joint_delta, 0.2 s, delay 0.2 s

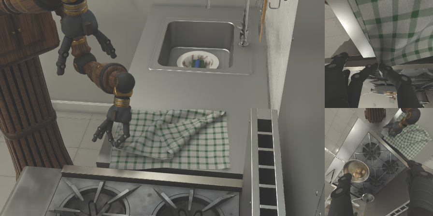R joints 110 -22 7 8 -115 -65, 666 28 583, 0 0 -100, 0 100 0, 126, tips 0 -75 145, 23 74 147, 0 74 147, -23 74 147. L joints 6 2 104 27 -94 -143, 523 147 84, 23 -42 -88, 86 51 -2, 0, tips 0 7 145, 23 -78 145, 0 -5 148, -23 -78 145. Torso joints 938. Camera 1598 -367 1225, -63 43 -64, 59 80 -4

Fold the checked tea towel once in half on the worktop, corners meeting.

R501500498500501500500 L492585611601436579500t500483491i500499500m500527484r500500500
